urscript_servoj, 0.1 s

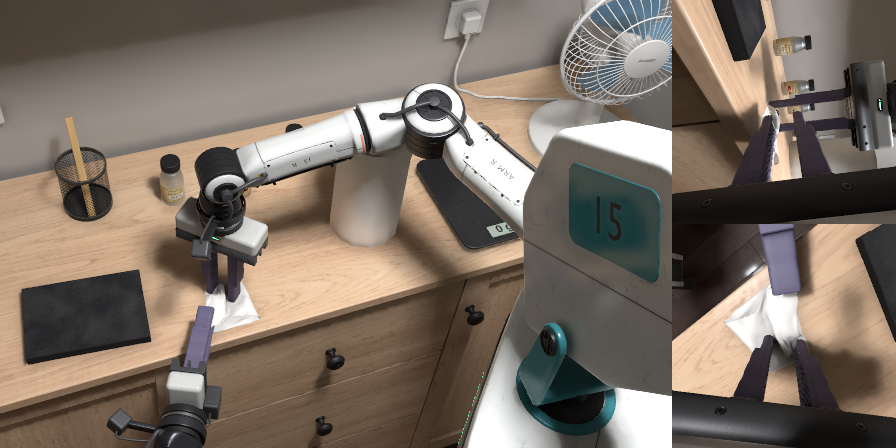R joints 100 27 -111 71 -76 78 -50, 566 -187 854, 0 1 -100, 100 1 0, 28. L joints 64 27 -95 80 26 19 -50, 554 -107 873, 32 -94 -9, 3 -8 100, 24. Torso joints 306. Camera 176 516 1962, 19 -62 -76, -92 -39 9
servoj([1.7399, 0.4747, -1.9299, 1.2383, -1.3234, 1.3565, -0.8737]) # right
rq_move(200) # right
servoj([1.1185, 0.4679, -1.6562, 1.3982, 0.4600, 0.3384, -0.8748]) # left
rq_move(207) # left
set_torso([0.306])

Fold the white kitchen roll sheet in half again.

servoj([1.7347, 0.4748, -1.9337, 1.2380, -1.3279, 1.3518, -0.8743]) # right
servoj([1.1185, 0.4991, -1.6599, 1.4226, 0.4535, 0.3484, -0.8705]) # left
